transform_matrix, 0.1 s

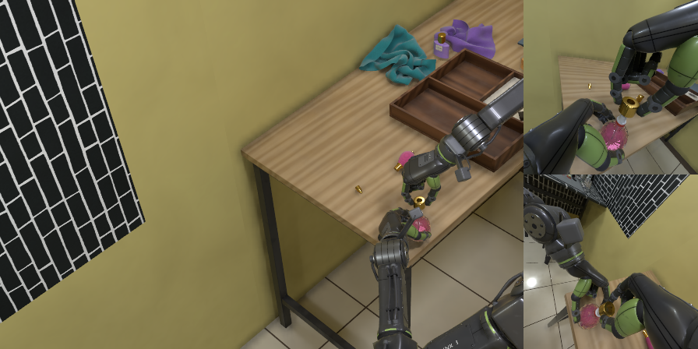R 479 27 118, 0 0 -100, 76 65 0, 11, tips 16 29 124, 15 65 126, 7 45 62, -10 43 56, -22 42 50. L 478 34 35, -13 -78 -62, -99 17 0, 49, tips 15 -14 124, 24 -77 125, 6 -80 126, -10 -43 56, -22 -42 51. Base. Camera -341 1044 1484, 59 -42 -69, -66 -74 -12
right matrix: -0.645 0.764 -0.002 0.479 0.764 0.645 -0.002 0.027 0.000 -0.003 -1.000 0.118; gripper: 0.011; thumb: 0.016 0.029 0.124; index: 0.015 0.065 0.126; middle: 0.007 0.045 0.062; ring: -0.010 0.043 0.056; little: -0.022 0.042 0.050
left matrix: -0.105 -0.986 -0.130 0.478 -0.608 0.167 -0.776 0.034 0.787 -0.002 -0.617 0.035; gripper: 0.049; thumb: 0.015 -0.014 0.124; index: 0.024 -0.077 0.125; middle: 0.006 -0.080 0.126; ring: -0.010 -0.043 0.056; little: -0.022 -0.042 0.051
base: 0.000 0.000 0.000

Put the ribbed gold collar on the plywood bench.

right matrix: -0.631 0.776 0.000 0.486 0.776 0.631 0.006 0.024 0.004 0.004 -1.000 0.118; gripper: 0.000; thumb: 0.016 0.040 0.121; index: 0.017 0.054 0.123; ring: -0.010 0.043 0.055
left matrix: -0.105 -0.986 -0.130 0.478 -0.609 0.167 -0.776 0.034 0.787 -0.002 -0.617 0.035; gripper: 0.034; thumb: 0.017 -0.041 0.119; index: 0.023 -0.064 0.123; middle: 0.005 -0.065 0.122; little: -0.021 -0.041 0.052
